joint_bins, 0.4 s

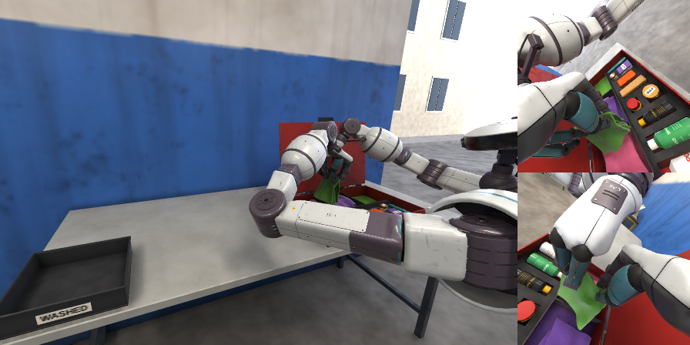R joints 121 26 -60 84 100 -83 -34, 798 26 1031, 7 2 -100, 0 100 2, 3, tips 23 39 155, 31 64 155, 5 61 155. L joints 117 38 -56 104 97 -80 -28, 715 27 1030, 18 -2 -98, 0 100 -2, 4, tips 20 -42 154, 31 -65 155, 6 -68 156. Torso joints 276. Base. Camera -107 804 1361, 87 -40 -28, -41 -91 2

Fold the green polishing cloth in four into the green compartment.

128 128 128 128 128 128 128 0 128 128 128 128 128 128 128 128 128 128 128 128 128 128 128 128 0 128 128 128 128 128 128 128 128 128 128 130 83 128
